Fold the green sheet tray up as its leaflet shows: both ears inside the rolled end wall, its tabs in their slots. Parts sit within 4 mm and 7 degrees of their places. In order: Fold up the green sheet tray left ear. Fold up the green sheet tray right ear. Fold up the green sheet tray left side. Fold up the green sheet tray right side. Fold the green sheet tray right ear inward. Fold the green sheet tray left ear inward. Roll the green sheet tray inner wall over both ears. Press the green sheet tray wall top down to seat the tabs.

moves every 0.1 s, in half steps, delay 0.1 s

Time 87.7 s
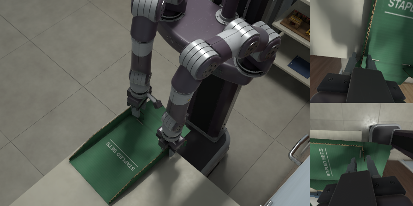C557 R499817447500600500548500588033e504692461 L528828410500600500432500574032e539702419

R493496504500470500500 L508488509500514500500
R492498503500470500500 L513488510499516501500
R490496501500470500500 L516488513500518500500
R489498503500468500500 L518492513500520500500
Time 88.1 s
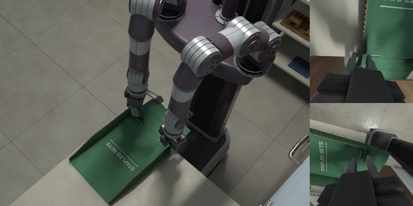C557 R497817447500600500528500596033e502691461 L530825412500600500441500581032e540699420

R487498504500468500500 L518494513500520500500
R487498504500468500500 L520496514500520500500
R487498504500468500500e496500504 L523496514500520500500e499496496
R487500504500466500500 L527498513500520500500
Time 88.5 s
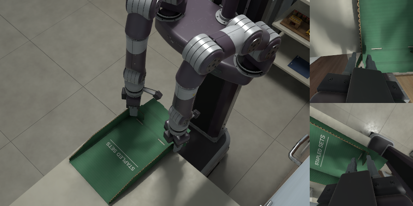C557 R494817447500600500504500600033e500691462 L534825415500600500454500589032e541698420

R484500504500466500500 L528500511500520500500
R484500504500468500500 L527500510500518500500
R486498503500468500500 L524500510500516500500
R486496503500468500500 L520500509500512500500
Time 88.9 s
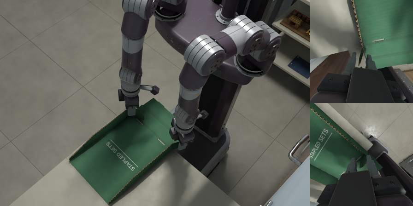C557 R491817448500600500483500599033e498692463 L539825416500600500465500594032e542698419

R486496503499468501500 L518500507499510499500
R487498501499468501500 L513500504499506499500
R490500501500468500500
R490498501500470500500
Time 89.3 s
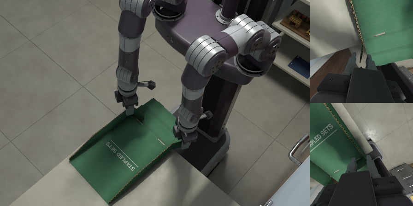C557 R488817448500600500458500591033e496692464 L542825417500600500471500596032e543698419

R490498501500470500500
R492504500500468500500
R493510501500468500500
R496518501500472500500
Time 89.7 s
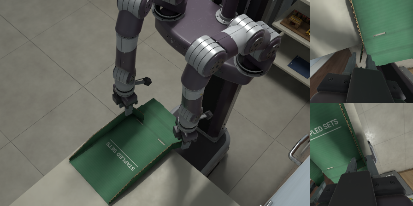C557 R486818448500600500441500580033e494692464 L542825417500600500471500596032e543698419

R496526501499478501500
R497540500499488501500
R499546501500496500500
R500532500
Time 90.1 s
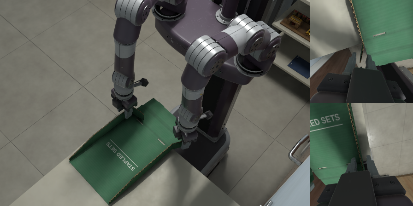C557 R485824448500600500430500572033e493698462 L542825417500600500470500596032e543698419

hold
hold
hold
hold
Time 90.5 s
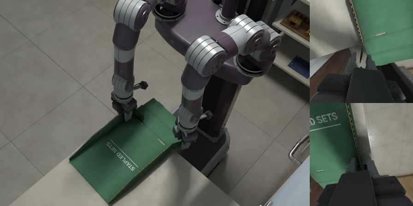C557 R485827447500600500430500572033e492702461 L542825417500600500471500596032e543698419

R500498503500500500497 L500498500500500500497
R499498501 L501498499
R499498501500500500497 L503498500500500500497
hold
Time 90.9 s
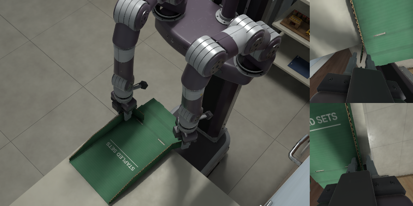C557 R485827448500600500430500572027e492702461 L542825417500600500471500596026e543698418

R501498501500500500497 L501498501500500500497
hold
R501498501500500500497 L501498501500500500497
hold
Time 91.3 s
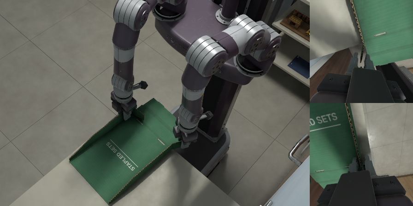C557 R485827448501600500430500572021e492702461 L542825417500600500471500596020e543698418

R501498501499500501497 L501500501500500500497
hold
R501500501500500500497 L501498501500500500497
hold
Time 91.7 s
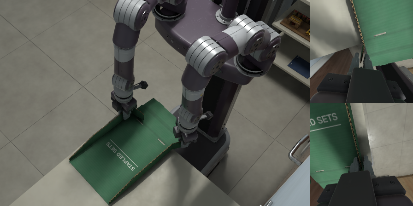C557 R485827447500600500430500572015e492702461 L542825417501600500471500596014e543698418

R500498503500500500497 L500498503500500500497
hold
R501498501500500500497 L501498501500500500497
hold
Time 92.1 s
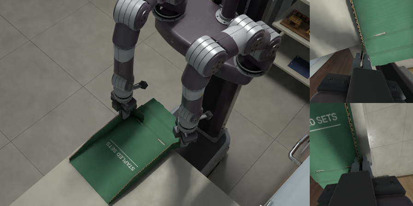C557 R485827448500600500430500572008e492702461 L542825417501600500471500596005e543698418

R501498501500500500497 L500498503500492500497
L499498510499480501500
L496498513499470501500
L496498513500468500500
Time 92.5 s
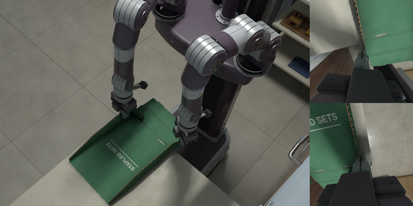C557 R485827448500600500430500572007e492702461 L542825418500600500462500592002e543698419

L494498511500468500500
L494498511500466500506
L493498510499466501500
L491498511499466501500
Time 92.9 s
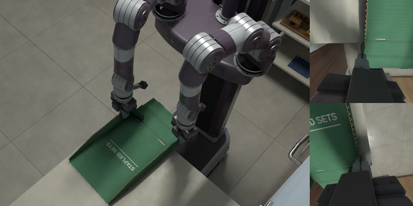C557 R485827448500600500430500572007e492702461 L540825420501600500438501579002e541698422

L491498511500466503500
L490498510500466503500
L491498508499464501500
L489498508500464500500
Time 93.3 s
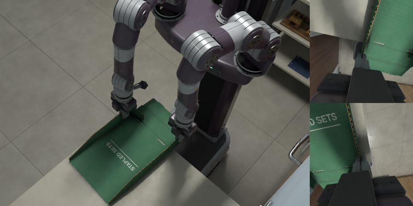C557 R485827448500600500430500572007e492702461 L538825422500600500423500563002e540698423

L489498508500464500500
L489500508499464501500
L489500508499462501500
L489498508499462501500
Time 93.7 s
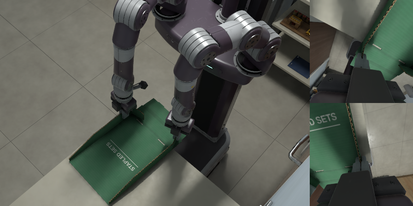C557 R485827448500600500430500572007e492702461 L535825424501600500407501537002e538698426

L489498506500464500500
L487498504500464500500
L486498503499462501500
L487498501499462501500
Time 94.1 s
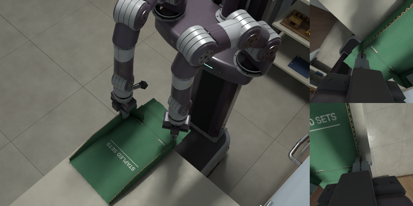C557 R485827448500600500430500572007e492702461 L532825425501600500401501511003e537698428

L486500500500462503500
L486500500500462500500
L486498500500462500500
L484498499500460500500
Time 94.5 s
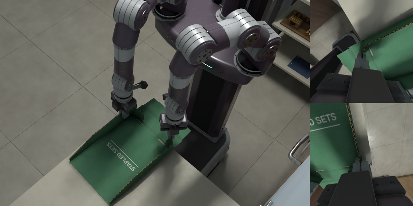C557 R485827448500600500430500572007e492702461 L530825425501600500401501486003e537698429

L484498496499460501500e499502501
L486498494499462501500e503504500
Re499500499 L487498493500462500500e506504503
L487500493500462500500
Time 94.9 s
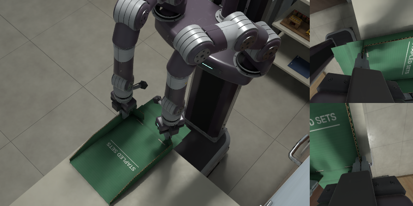C557 R485827448500600500430500572007e492701461 L526825424500600501410500456002e536698429

L489500491499460499500
L489500491497460500500
L492498491499462501500
L493498493499462501500
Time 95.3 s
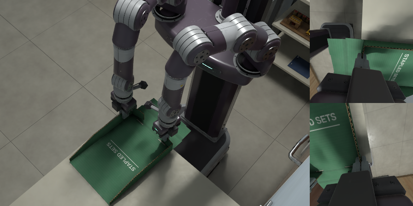C557 R485827448501600500430501572007e492702461 L524825422500600500426500433002e535699428

L493498490500462500500
L493500490500462500500
L494500489499462499500
L494500489497462500500
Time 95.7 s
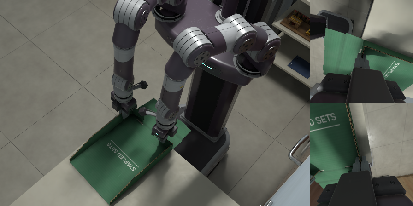C557 R485827448501600500430501572007e492702461 L522825420500600501445501417002e535699427

L496498487499464501500
L496498487499464501500
L499500487500464500500
L499500487500464500500
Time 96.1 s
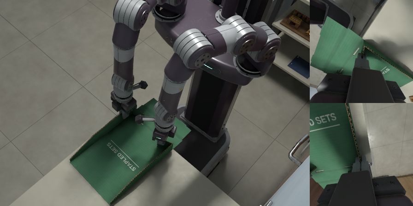C557 R485827448501600500430501572007e492702461 L521825417500600500469500405002e535700426

L500500489499466499500
L500498489499466499500
L503498489500466500500
L501498487499466501500
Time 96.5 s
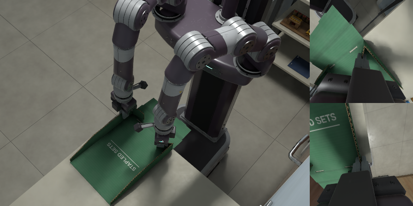C557 R485827448501600500430501571007e492702461 L520825414500600501497501400002e536700424

L504498487499466499500
L504498487499468499500
L506498489500468500500
L504498490500468500500
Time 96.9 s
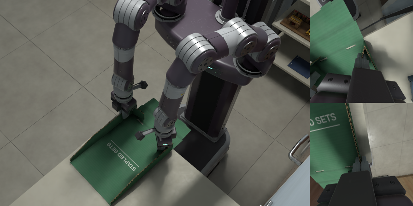C557 R485827448501600500430501571007e492702461 L521825412500600500518500402002e537700423

L503498492499478499500
L503498497499490499500
hold
hold
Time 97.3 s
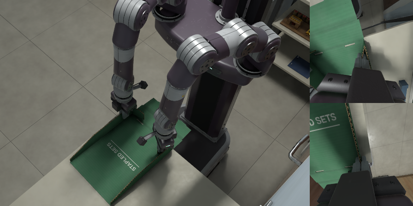C557 R485827448501600500430500571007e492702461 L521825410500600500531500405002e538701422

L501498501500502500500
L500498503500510500500
L499498507500520500500
L499498513500528500500
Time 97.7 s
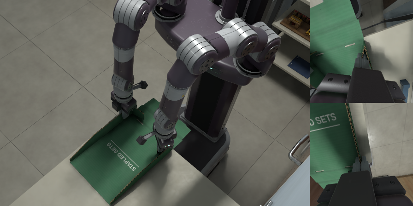C557 R485827448501600500430500572007e492702461 L521825411500600500524500403002e537701422

L500498514500532500500
L500498514500534500500
L500498517500536500500
L501500518500538500500
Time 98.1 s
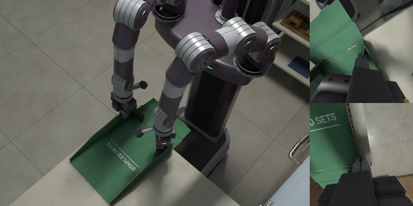C557 R485827448500600500430500572007e492702461 L520825413500600500500500400002e536700424

L501500516500536500500
L501498510500522500500
L501498504500508500500
hold
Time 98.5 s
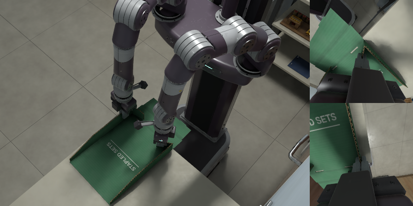C557 R485827448500600500430500572007e492702461 L520825416500600500483500402002e536700425

hold
L504498507500516500526
L506498511500530500500
L507498516500538500500
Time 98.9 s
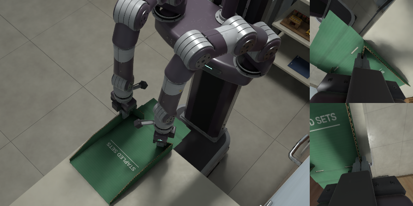C557 R485827448500600500430500572007e492702461 L521825416500600500472500404029e536700426

L507498516500538500500
L508500514500538500500
L508500514500538500500
L508498514500538500500
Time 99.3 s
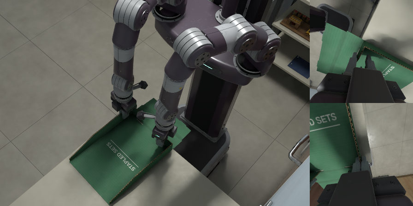C557 R485827448500600500430500572007e492702461 L522825419500600500447500415028e535700427

L511498514500538500500
L513498513500536500500
L510498510500534500500
L507498507500528500500
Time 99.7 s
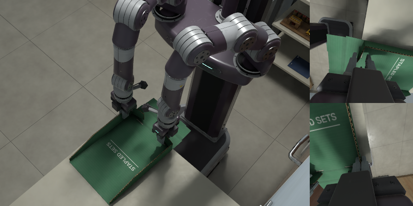C557 R485827448500600500430500572007e492702461 L524825422500600500426500432028e535699428

L508498506500520500500
L507498504500510500500
L503498503
hold
